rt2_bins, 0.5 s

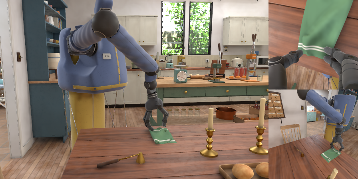R 580 -44 30, 11 14 -98, -57 -80 -18, 64, tips 0 -43 177, 15 42 178, -15 45 178. Camera 1307 -1169 464, -62 77 -16, 78 63 0

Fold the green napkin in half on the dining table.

0 125 123 128 132 125 128 173 128 134 128 128 122 128 128 122 128
